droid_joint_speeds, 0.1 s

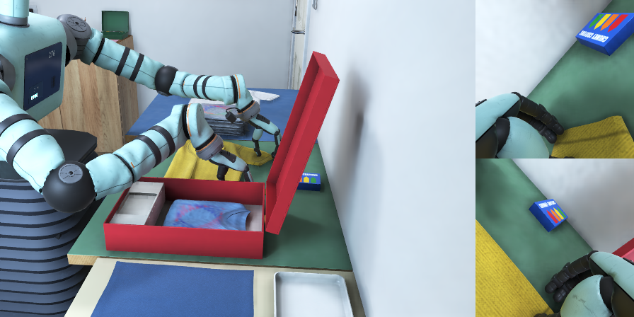R joints 59 37 -44 97 57 -97 86, 598 -116 14, 2 1 -100, 100 0 2, 25, tips 12 21 104, 18 59 106, 3 59 105. L joints 66 30 -42 75 55 -87 71, 670 118 13, 0 0 -100, -100 0 0, 27, tips 13 -19 104, 17 -59 106, 4 -59 105. Torso joints 180. Base. Camera 663 -1020 512, -6 91 -41, 100 7 2

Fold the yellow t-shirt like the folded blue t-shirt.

[-0.02, 0.01, 0.00, 0.03, 0.00, -0.02, 0.02, 0.80, 0.000, 0.009, 0.000, 0.000, -0.011, 0.001, 0.000, -0.009, 0.000, -0.02, 0.01, 0.00, 0.07, 0.00, -0.05, 0.05, 0.77, 0.000, 0.000, 0.000, 0.000, 0.000, 0.000, 0.008, 0.009, 0.000, 0.000, 0.000, 0.000, 0.00]
